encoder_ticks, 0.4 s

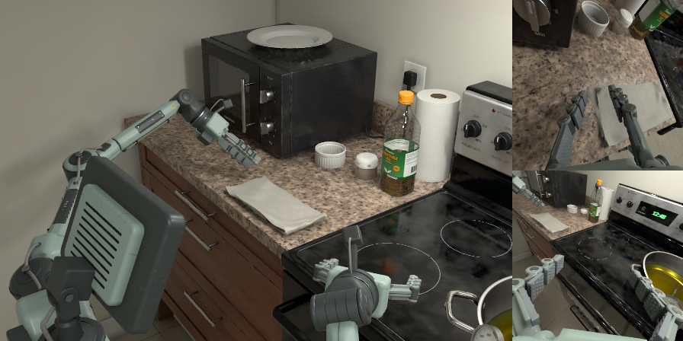R joints 123 80 -83 127 -81 55 22, 511 -194 193, 74 52 -42, 57 -82 0, 116. L joints 110 58 -102 42 -50 74 -8, 723 510 51, 57 -44 -69, 0 -84 54, 44. Torso joints 251. Camera -81 -768 804, 48 74 -46, 84 -55 -2
3445,2960,1108,3495,1122,2674,2294,116,3299,2707,893,2522,1484,2892,1957,44,251

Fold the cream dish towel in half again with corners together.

3457,2961,1095,3496,1124,2671,2293,116,3366,2637,810,2590,1294,2885,2023,30,251
